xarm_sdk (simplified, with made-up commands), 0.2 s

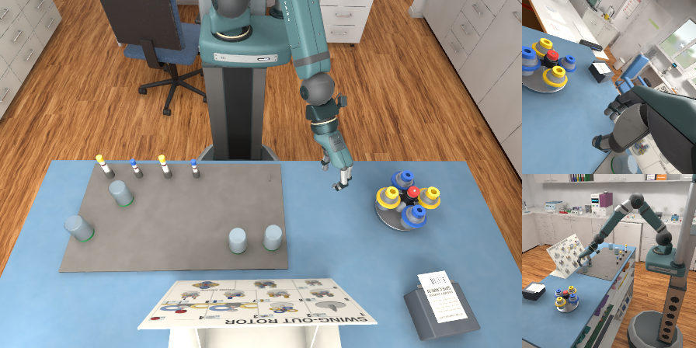R 584 278 190, 3 1 -100, 89 45 3, 44, tips 15 17 125, 21 76 126, 4 76 125. Base. Camera 1039 51 862, -56 5 -83, 2 100 4
arm.set_servo_cartesian([583.9, 277.6, 190.3, 178.3, 0.3, 116.8])
arm.set_gripper_position(391)
arm.move_thumb(15.2, 17.1, 124.8)
arm.move_index(20.9, 76.4, 125.5)
arm.move_middle(4.4, 76.1, 125.1)
base.move(0.0, 0.0, 0.0)

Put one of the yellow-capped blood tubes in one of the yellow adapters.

arm.set_servo_cartesian([572.6, 221.5, 185.1, 178.9, 0.6, 112.3])
arm.move_thumb(15.3, 17.2, 124.9)
arm.move_index(20.9, 76.7, 125.5)
arm.move_middle(4.4, 76.0, 125.2)
